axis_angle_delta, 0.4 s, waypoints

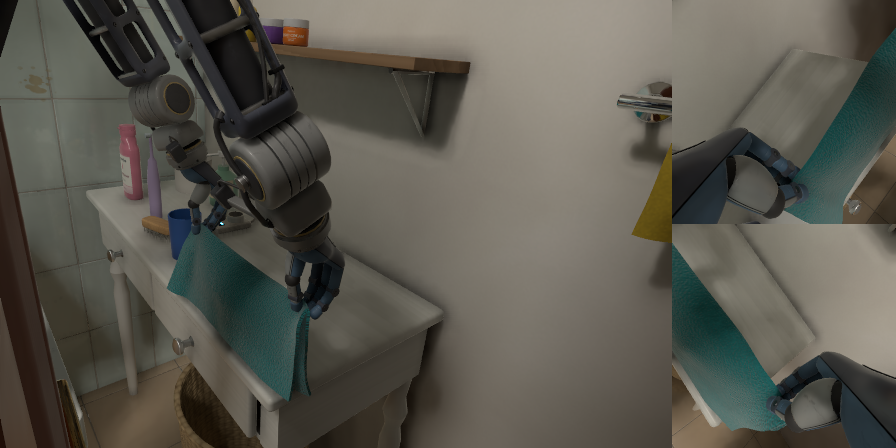R 547 -248 897, -19 4 -98, 97 18 -18, 1, tips 14 36 102, 14 51 106, 4 48 106, -10 42 102. L 549 25 898, -28 -7 -96, -95 13 27, 2, tips 12 -23 104, 18 -38 104, 3 -38 105, -11 -39 103. Camera 259 -616 1200, 63 68 -38, 76 -65 8

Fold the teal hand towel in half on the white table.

right position: 3.5 -0.6 -2.5; rotation: -0.30 0.79 -0.53 1.9; gripper: 0.0; thumb: 0.3 2.2 -1.2; index: 0.3 -1.9 -0.8; middle: 0.0 -1.1 -0.5; ring: 0.0 0.0 0.0
left position: 3.6 -0.5 -2.6; rotation: 0.38 0.92 0.01 1.4; gripper: 0.0; thumb: 0.4 -3.1 -1.2; index: -0.3 1.6 -1.0; middle: 0.1 0.9 -0.5; ring: 0.0 0.0 0.0
